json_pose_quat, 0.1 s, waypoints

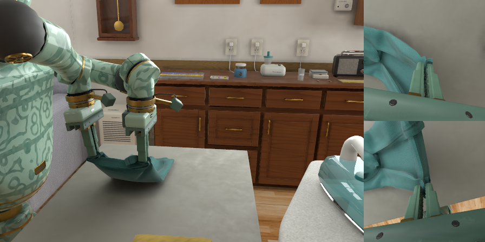R 357 -78 150, 14 -1 -99, -8 -100 0, 7. L 492 -87 146, 0 1 -100, -6 -100 -1, 4. Base. Camera 675 -825 487, -11 94 -31, 99 12 0
{"right": {"position": [0.357, -0.078, 0.150], "rotation": [0.004, 0.996, -0.042, 0.072], "gripper": 0.007}, "left": {"position": [0.492, -0.087, 0.146], "rotation": [0.003, -1.000, 0.028, 0.000], "gripper": 0.004}, "base": [0.000, 0.000, 0.000]}

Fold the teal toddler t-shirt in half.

{"right": {"position": [0.360, -0.054, 0.170], "rotation": [0.000, 0.997, -0.040, 0.069], "gripper": 0.008}, "left": {"position": [0.494, -0.063, 0.165], "rotation": [0.004, -1.000, 0.028, 0.002], "gripper": 0.002}}
